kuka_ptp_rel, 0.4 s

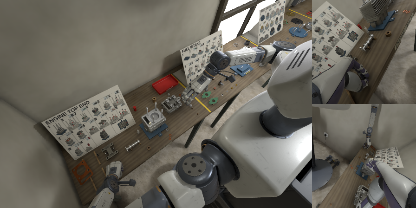R joints 68 61 -77 132 94 -59 -26, 357 -117 260, 0 0 -100, -2 100 0, 96, tips 14 -28 114, 21 121 115, 4 122 115, -13 123 112, -28 118 91. L joints 59 88 -120 106 -75 -5 142, 325 425 16, 0 0 -100, -89 46 0, 3, tips 15 -37 124, 24 -53 126, 6 -55 125, -9 -41 59, -21 -40 53. Torso joints 827. Base. Camera 88 344 950, 44 -31 -84, -58 -82 0

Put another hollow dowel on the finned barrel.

L: PTP_REL {A1 -2.46, A2 2.85, A3 5.18, A4 2.75, A5 16.88, A6 2.63, A7 -17.36}
L: GRIP(0.0)
L: SET_ring({ring_x -0.9, ring_y -1.2, ring_z -1.0})
L: SET_little({little_x -0.4, little_y -1.0, little_z -0.8})
